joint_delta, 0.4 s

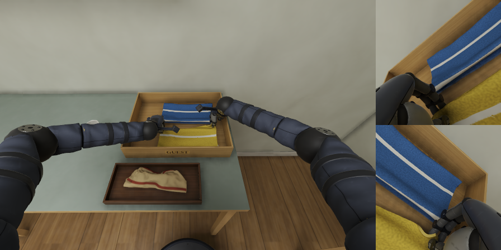R joints 65 21 -83 60 47 -54 50, 681 -133 52, -11 0 -99, 99 0 -11, 0, tips 17 41 123, 24 57 125, 6 55 124, -10 41 61, -22 41 54. L joints 69 29 -105 81 17 -49 93, 651 134 45, 21 0 -98, -98 -1 -21, 5, tips 18 -39 123, 23 -59 125, 6 -59 125, -10 -41 61, -22 -40 55. Torso joints 809. Base. Head 0 49. Camera 129 0 678, 66 0 -75, 0 -100 0

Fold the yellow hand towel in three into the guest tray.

R503483504462511511477526t497487502i500510500m500512501r500500503l500499503 L500492502483506508493524t496514501i501492500m500491501r500500505l500501504 B500500500
